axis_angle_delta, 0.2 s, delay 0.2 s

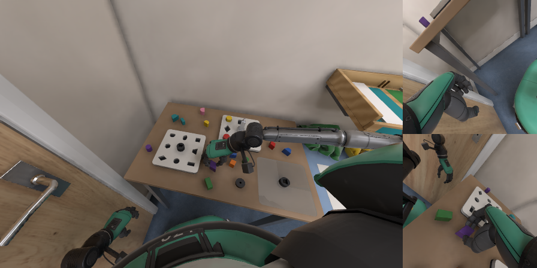R 330 -151 842, 0 0 -100, 41 91 0, 20, tips 15 30 123, 23 66 125, 6 65 125, -10 40 63, -21 39 57. L 245 238 644, 0 1 -100, -88 47 1, 40, tips 15 -19 125, 21 -74 125, 4 -74 125, -12 -75 122, -27 -77 109. Base. Camera 105 -22 1352, 60 -19 -78, -28 -96 2

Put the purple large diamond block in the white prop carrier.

right position: 5.4 -4.2 3.9; rotation: 0.04 -0.02 -1.00 11.1; gripper: 0.6; thumb: 0.3 2.6 -1.0; index: -0.1 -1.5 -0.4; middle: 0.0 -1.4 -0.5; ring: 0.0 0.0 -0.5; little: 0.0 0.1 -0.2
left thumb: 0.1 0.0 -0.1; index: 0.0 0.0 0.0; middle: 0.0 -0.1 0.0; ring: 0.0 0.0 0.0; little: 0.0 0.0 0.0
